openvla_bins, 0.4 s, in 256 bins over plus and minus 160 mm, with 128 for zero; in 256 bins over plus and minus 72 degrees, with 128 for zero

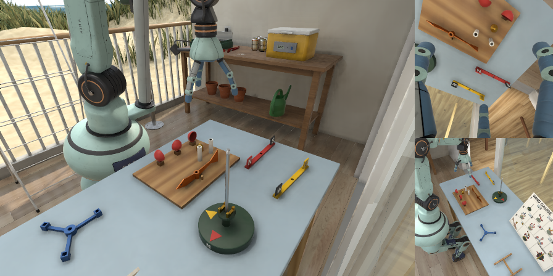R 0 -144 689, 2 86 51, 63 -40 66, 142, tips 0 -82 147, 71 41 147, -71 41 147. Base. Camera 1240, -2 -86 -51

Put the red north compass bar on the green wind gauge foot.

133 128 130 128 129 128 255 128 130 128 126 126 128 130 126 128 128 128 128
